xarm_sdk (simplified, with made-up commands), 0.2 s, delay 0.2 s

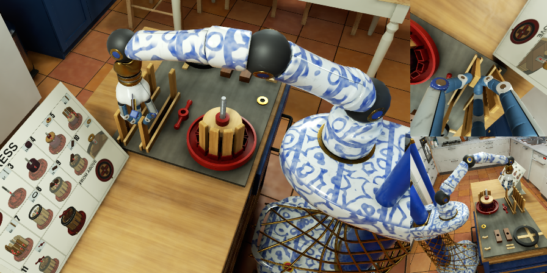R 621 171 141, 0 1 -100, 100 1 0, 6, tips 0 -21 147, 6 2 147, -6 2 147. Base. Camera 205 748 938, 22 -58 -79, -94 -35 0
arm.set_servo_cartesian([621.1, 171.5, 141.4, 179.9, -0.3, 90.5])
arm.set_gripper_position(39)
arm.move_thumb(0.0, -21.4, 146.5)
arm.move_index(5.6, 2.4, 147.2)
arm.move_middle(-5.7, 2.3, 147.2)
base.move(0.0, 0.0, 0.0)

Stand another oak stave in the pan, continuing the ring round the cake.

arm.set_servo_cartesian([621.3, 171.9, 163.0, 179.9, -0.3, 90.5])
arm.set_gripper_position(154)
arm.move_thumb(0.0, 3.6, 132.5)
arm.move_index(-25.4, -14.6, 118.2)
arm.move_middle(25.3, -14.7, 118.2)
base.move(0.1, 0.0, 0.0)
